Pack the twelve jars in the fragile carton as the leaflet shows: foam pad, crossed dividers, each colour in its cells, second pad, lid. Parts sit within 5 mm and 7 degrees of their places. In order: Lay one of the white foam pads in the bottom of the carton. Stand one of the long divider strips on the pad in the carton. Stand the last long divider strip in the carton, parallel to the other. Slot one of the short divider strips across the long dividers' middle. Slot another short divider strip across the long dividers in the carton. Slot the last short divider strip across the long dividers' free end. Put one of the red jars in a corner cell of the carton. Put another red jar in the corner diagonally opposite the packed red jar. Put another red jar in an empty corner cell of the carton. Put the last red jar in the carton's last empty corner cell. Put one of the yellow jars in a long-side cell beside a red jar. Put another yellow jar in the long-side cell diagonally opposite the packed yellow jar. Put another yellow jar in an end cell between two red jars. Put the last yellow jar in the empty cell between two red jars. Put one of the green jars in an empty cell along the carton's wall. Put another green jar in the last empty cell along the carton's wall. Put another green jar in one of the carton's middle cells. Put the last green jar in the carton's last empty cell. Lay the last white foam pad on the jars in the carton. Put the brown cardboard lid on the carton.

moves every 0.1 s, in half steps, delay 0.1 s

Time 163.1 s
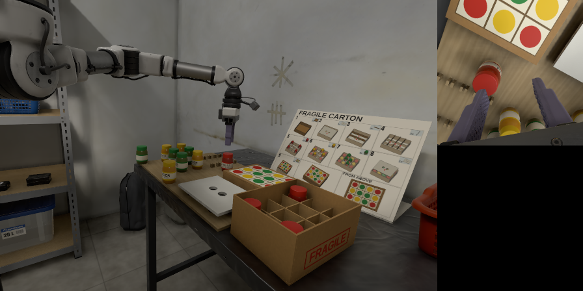C514 R511545451500600499480499402054e422479440

R497520544
R498528522
R499532512
R499530508
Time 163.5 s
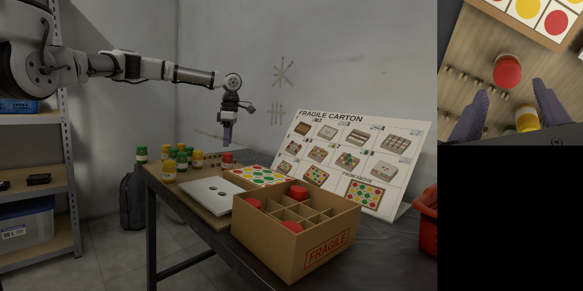C514 R510549460500600499480499402054e423482441

R502522504
R502512502
hold
hold
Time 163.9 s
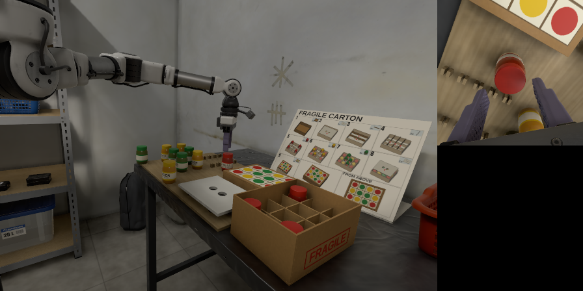C514 R511553461500600500480500402054e423484441

hold
R498502498
R498506498
R498514496
R500518496
R500522498
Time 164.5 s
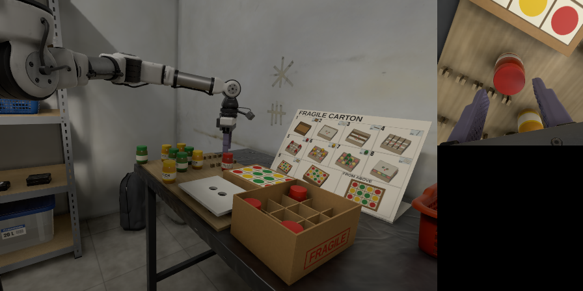C514 R510555460500600500480500402054e423485441

R502520500
R502518500
R502512500
hold
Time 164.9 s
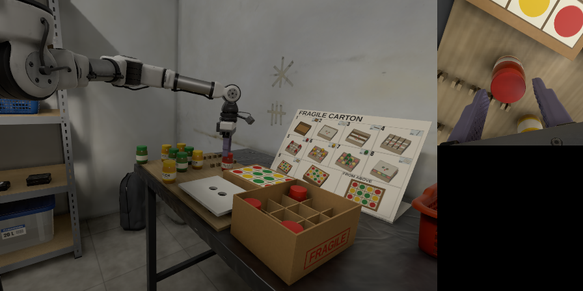C514 R511559460500600500480500402054e423487441

hold
R500500500500500500460
R500500500500500500460
R500500500500500500460
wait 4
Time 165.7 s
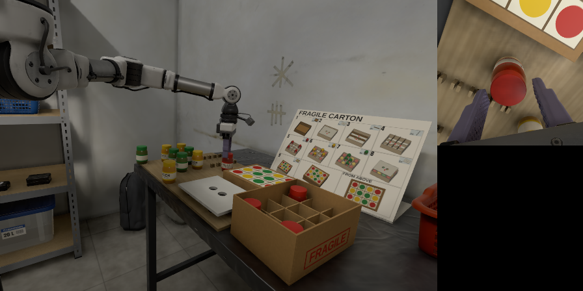C514 R511559460500600500480500402050e423487441

R500500500500500500460
R500500500500500500490
R500500500500500500490
R500500500500500500490
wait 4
R500492500
R500486498
R500478498
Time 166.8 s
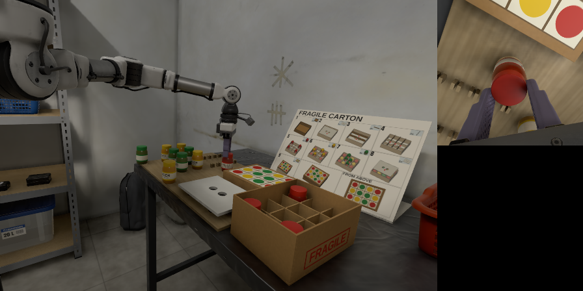C514 R511559460500600500480499402040e423487441

R500474500
R500460502
R500448502
R500432500
